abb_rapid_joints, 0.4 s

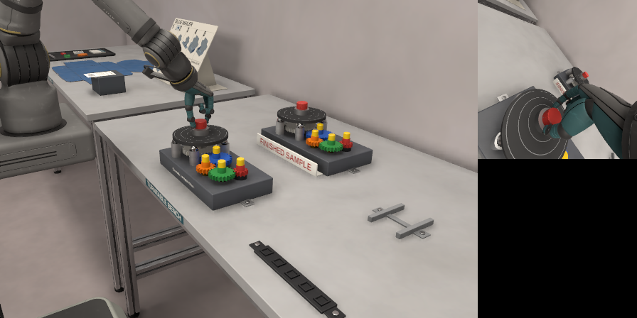R joints 78 20 39 121 42 27 -90, 411 -194 126, 0 0 -100, 98 21 0, 21, tips 10 15 105, 16 60 105, 5 38 58. Torso joints 576. Base. Camera -37 -1094 457, 48 78 -40, 85 -53 0
MoveAbsJ [78.4,19.9,39.1,121.5,41.7,26.7,-90.4], vmax, fine, tool0;
g_MoveTo 21.0;
Set_thumb [10.0,15.5,104.8];
Set_index [16.2,60.5,105.4];
Set_middle [5.4,37.6,57.7];
Set_torso [576.1];
Set_base [0.0,0.0,0.0];

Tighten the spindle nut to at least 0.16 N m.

g_MoveTo 3.3;
Set_thumb [2.2,29.6,105.0];
Set_index [24.7,47.5,104.5];
Set_middle [5.4,37.6,57.0];
